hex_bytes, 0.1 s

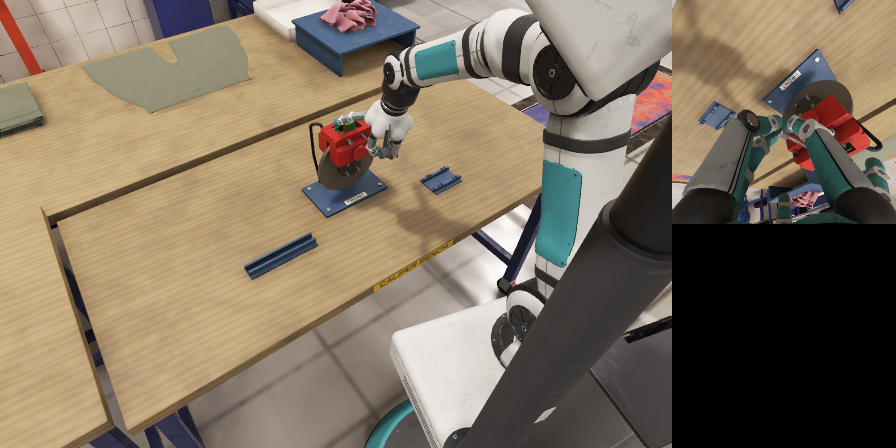R 91 671 854, -14 95 27, -43 -31 85, 151, tips 0 -17 147, 10 -4 148, 69 94 130, -69 95 130, -15 -3 151. Base. Camera 892, -1 74 67, 100 2 0

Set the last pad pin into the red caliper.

80180E80B8008008000B0800800800800800800800800800800800800800800800800800800
